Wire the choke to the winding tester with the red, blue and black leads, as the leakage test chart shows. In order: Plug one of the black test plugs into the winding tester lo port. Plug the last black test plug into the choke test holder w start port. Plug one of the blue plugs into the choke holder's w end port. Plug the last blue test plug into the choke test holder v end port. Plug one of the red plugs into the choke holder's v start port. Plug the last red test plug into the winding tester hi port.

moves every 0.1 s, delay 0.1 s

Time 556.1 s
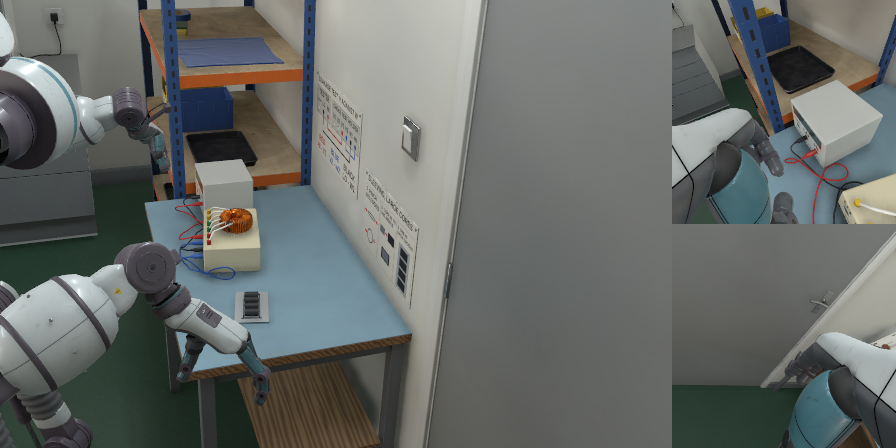C529 R458718501500600500597500476119t521486652i530630654m506630654e347693435 L384738757535593488519480404011t524464633i526419636m509445592e261714715

hold
hold
hold
hold
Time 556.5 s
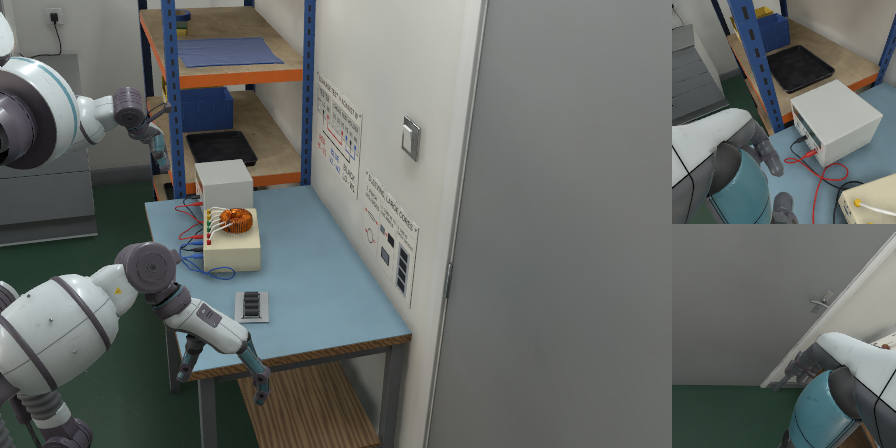C529 R458718501500600500597500476119t521486652i530630654m506630654e347693435 L384738757534593487519480404011t524464633i526419636m509445592e261714715

hold
hold
hold
hold
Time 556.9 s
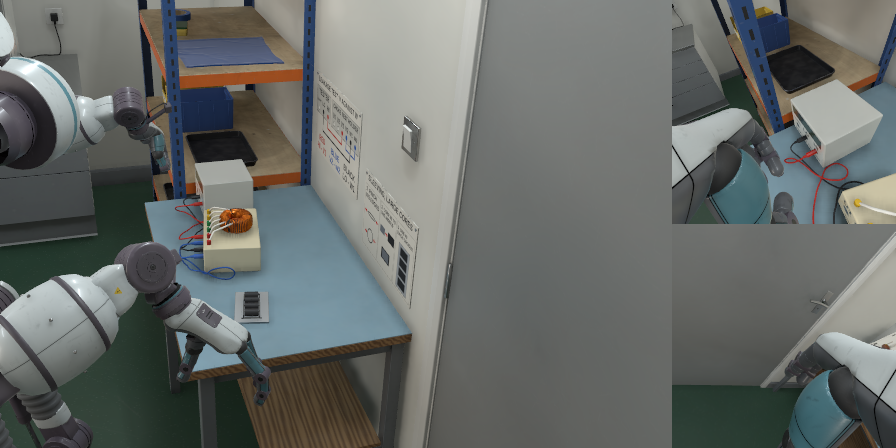C529 R458718501500600500597500476119t521486652i530630654m506630654e347693435 L384738757534593487519480404011t524464633i526419636m509445592e261714715

done
